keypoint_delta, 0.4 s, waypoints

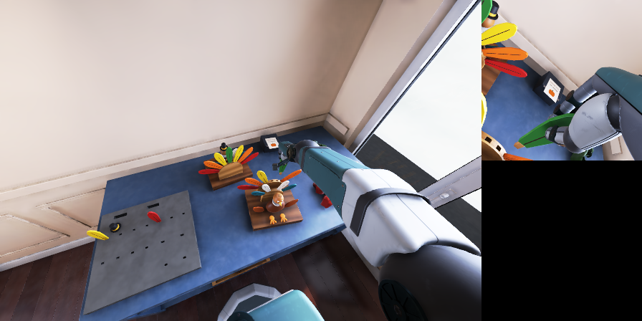R 182 531 443, 12 99 11, -12 -10 99, 2, tips 15 37 124, 21 53 126, 4 55 125. Base. Head 70 50. Camera 855, 0 77 64, 100 0 0

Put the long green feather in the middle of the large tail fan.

R475557501495500506495501497t501510496i499493498m500498499 B500500501 E499500
